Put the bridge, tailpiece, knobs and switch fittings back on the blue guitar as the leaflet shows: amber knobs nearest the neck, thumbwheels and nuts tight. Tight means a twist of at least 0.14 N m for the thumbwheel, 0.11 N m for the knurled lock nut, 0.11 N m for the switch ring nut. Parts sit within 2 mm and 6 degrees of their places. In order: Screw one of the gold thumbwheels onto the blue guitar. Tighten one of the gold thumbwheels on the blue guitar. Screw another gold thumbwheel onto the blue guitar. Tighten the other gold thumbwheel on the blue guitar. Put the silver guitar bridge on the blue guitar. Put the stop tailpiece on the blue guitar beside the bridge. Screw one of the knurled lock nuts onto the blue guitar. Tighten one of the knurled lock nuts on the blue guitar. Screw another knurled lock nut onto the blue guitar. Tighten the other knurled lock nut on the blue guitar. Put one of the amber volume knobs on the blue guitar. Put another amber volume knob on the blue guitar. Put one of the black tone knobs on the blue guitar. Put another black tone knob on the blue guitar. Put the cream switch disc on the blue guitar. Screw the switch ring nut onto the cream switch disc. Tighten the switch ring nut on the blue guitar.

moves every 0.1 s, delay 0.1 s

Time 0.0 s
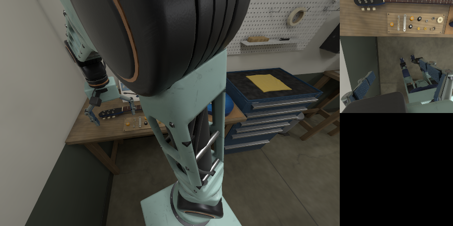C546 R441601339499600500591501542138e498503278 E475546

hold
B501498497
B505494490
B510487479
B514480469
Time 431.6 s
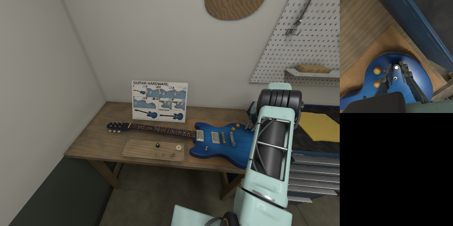C542 R634652382500600501583500445022e578555319 E515542

R500501500
R500502500
R500502501
R500502501
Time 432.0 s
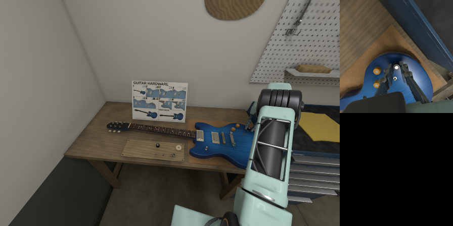C542 R634652382500600501583500445022e578555320 E515542

hold
R500502500
hold
R500501501
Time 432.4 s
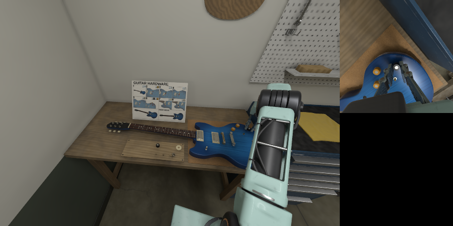C542 R634653382500600501583500445022e578556320 E515542

R500501501
hold
R500502501
R500502500
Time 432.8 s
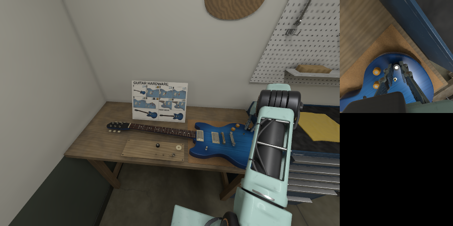C542 R634653383500600501583500445022e579556320 E515542

R500502500
R500502500
R500502500
R500502500
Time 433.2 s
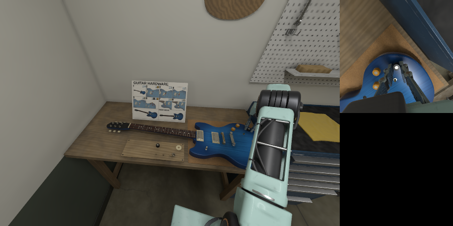C542 R634654382500600501583500445022e579556320 E515542

R500502500
R500503500
hold
R500504500
R500504501
hold
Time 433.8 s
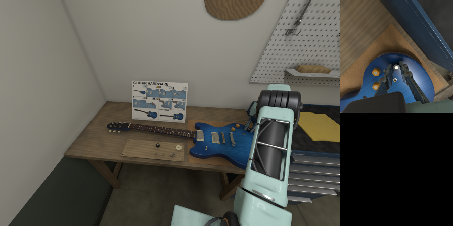C542 R634654383500600501583501445022e579556320 E515542

R500505500
hold
R500506501499501500500
hold
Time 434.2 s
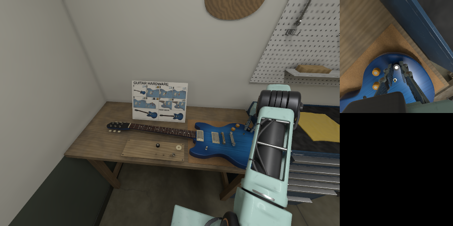C542 R634654383500600501583501445022e579557320 E515542

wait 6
R500505501
R500503501
R500502500
R500501500
